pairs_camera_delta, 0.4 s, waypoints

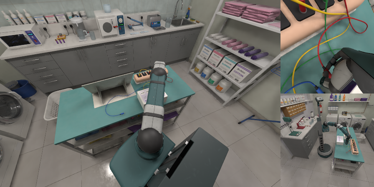R 126 -83 1064, -52 80 30, 65 15 74, 1, tips 18 34 107, 19 56 108, 7 45 62. Base. Head -44 50. Camera 815, 0 -64 -77

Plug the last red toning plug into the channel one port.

position x=+6 y=+20 z=+3 rotation rx=+0.0 ry=+0.3 rz=+0.4 grip=-1 thumb thumb_x=+1 thumb_y=+6 thumb_z=-2 index index_x=+1 index_y=-5 index_z=-3 middle middle_x=+0 middle_y=+0 middle_z=+0 | base forward=+0 left=+0 turn_left=+0.0
